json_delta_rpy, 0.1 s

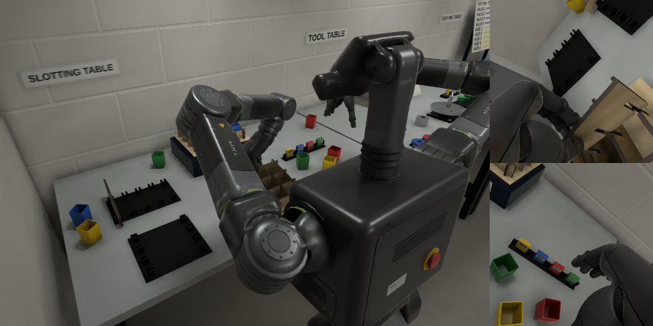R 425 -365 204, 0 0 -100, 100 0 0, 96, tips 15 -12 123, 21 106 124, 4 106 125, -13 107 122, -28 104 102. L 410 8 114, -17 4 -98, -1 -100 -4, 0, tips 15 -39 124, 24 -55 125, 6 -54 125, -10 -43 56, -22 -42 51. Base. Camera -223 430 634, 72 -45 -53, -54 -84 -1

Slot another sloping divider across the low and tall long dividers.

{"left": {"position": {"x": -0.8, "y": 0.4, "z": -9.9}}}
